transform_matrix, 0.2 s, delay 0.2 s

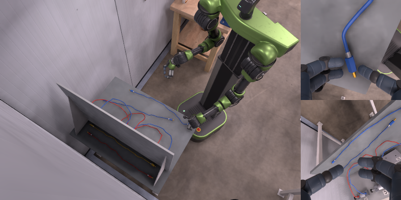R 357 -256 1064, 57 13 -81, 15 95 26, 24, tips 0 -21 130, 12 20 130, -12 20 131. L 376 155 853, 9 -2 -100, -80 -59 -7, 24, tips 0 21 129, 12 -20 130, -12 -20 131. Base. Camera 953 518 2692, -21 -37 -91, -84 54 -3
right matrix: -0.805 0.153 0.573 0.357 0.271 0.954 0.126 -0.256 -0.527 0.256 -0.810 1.064; gripper: 0.024; thumb: 0.000 -0.021 0.130; index: 0.012 0.020 0.130; middle: -0.012 0.020 0.131
left matrix: 0.588 -0.803 0.094 0.376 -0.806 -0.592 -0.016 0.155 0.068 -0.067 -0.995 0.853; gripper: 0.024; thumb: 0.000 0.021 0.129; index: 0.012 -0.020 0.130; middle: -0.012 -0.020 0.131
base: 0.000 0.000 0.000

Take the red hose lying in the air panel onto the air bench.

right matrix: -0.805 0.153 0.573 0.357 0.272 0.954 0.126 -0.256 -0.527 0.257 -0.810 1.064; thumb: 0.000 -0.022 0.130
left matrix: 0.588 -0.803 0.094 0.376 -0.806 -0.592 -0.016 0.155 0.069 -0.067 -0.995 0.874; middle: -0.012 -0.021 0.130
